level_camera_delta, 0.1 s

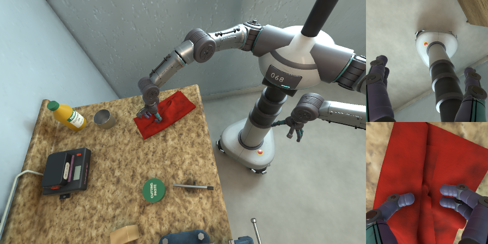R -206 636 360, -17 97 -17, -83 -5 56, 26, tips 0 -19 84, 8 19 85, -8 18 85. L 309 648 280, 0 100 0, -79 0 61, 83, tips 0 50 96, 8 -49 97, -8 -49 97. Camera 1569, -11 88 47, 99 12 0

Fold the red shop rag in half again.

R502506509504499495499t500499500i500500500m500500500
